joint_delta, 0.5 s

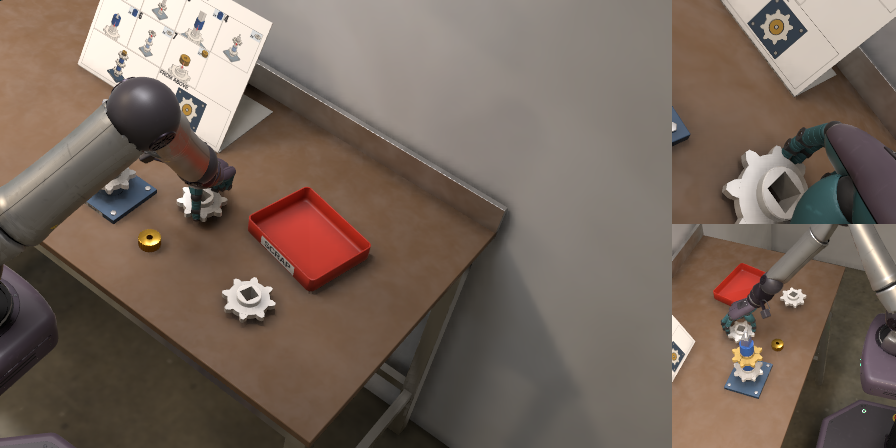R joints 33 50 29 102 40 2 -80, 589 -31 27, 0 0 -100, 94 35 0, 75, tips 15 2 125, 23 91 126, 7 94 125, -10 43 56, -22 42 51. Torso joints 692. Camera -409 -765 1320, 63 28 -73, 54 -83 15

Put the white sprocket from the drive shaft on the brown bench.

R500501501500500498500507t500495500i500504500m500504500r500500500l501499501
